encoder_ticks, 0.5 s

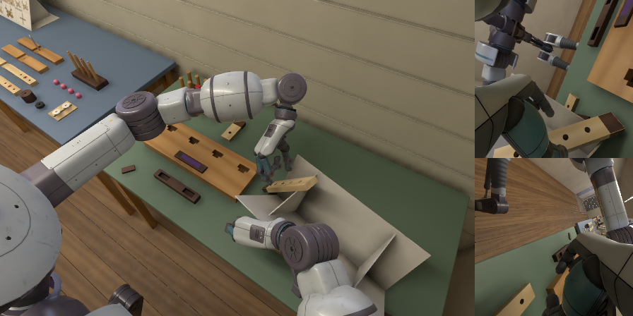R joints 95 83 -52 133 119 -59 -80, 533 -229 918, 45 21 -87, -41 91 1, 25, tips 24 26 133, 25 90 135, 9 55 92. L joints 124 4 -78 60 130 -108 -139, 718 -194 935, -15 -50 -85, 96 -27 -1, 37, tips 21 -18 153, 22 -97 154, 9 -54 93. Torso joints 278. Base. Camera 291 -370 1637, 46 36 -81, 58 -81 -3
3131,2991,1456,3566,3399,1382,1133,25,24,26,133,25,90,135,9,55,92,3453,2089,1165,2729,3522,822,467,37,21,-18,153,22,-97,154,9,-54,93,278,0,0,2048

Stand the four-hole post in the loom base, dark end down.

3132,2990,1457,3565,3399,1381,1133,26,24,26,133,24,90,135,9,54,92,3453,2068,1164,2702,3512,819,461,37,21,-18,153,21,-97,154,9,-54,93,278,0,0,2048
